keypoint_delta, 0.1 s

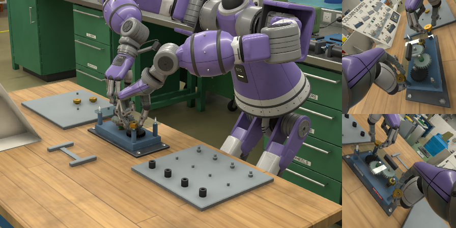R -149 569 1672, 0 100 0, -50 0 -87, 21, tips 15 28 124, 22 63 126, 6 65 126, -10 43 56. L -97 569 1488, -1 100 0, 94 0 -35, 18, tips 17 -30 124, 28 -62 125, 5 -64 126, -10 -43 56. Base. Camera 662, 0 34 94, 100 -1 0

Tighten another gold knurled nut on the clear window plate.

R498501501494500508506500493t499498500i499501500m500501500r500500500 L500500500506500507494500493t501501500i500498500m499498500r500500500 B500500500
